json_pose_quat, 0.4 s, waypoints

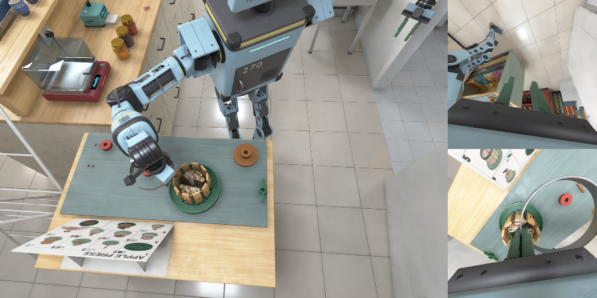R 398 -552 253, 0 0 -100, -91 -42 0, 2. L 234 640 248, 20 -44 -88, 92 38 2, 34. Base. Camera 766 -473 1051, -43 16 -89, 44 90 -4
{"right": {"position": [0.398, -0.552, 0.253], "rotation": [0.001, -0.844, 0.537, 0.002], "gripper": 0.002}, "left": {"position": [0.234, 0.640, 0.248], "rotation": [0.212, 0.540, 0.804, -0.131], "gripper": 0.034}, "base": [0.000, 0.000, 0.000]}

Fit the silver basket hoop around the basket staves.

{"right": {"position": [0.453, -0.467, 0.227], "rotation": [-0.002, -0.834, 0.551, 0.003], "gripper": 0.000}, "left": {"rotation": [0.213, 0.540, 0.804, -0.131]}}
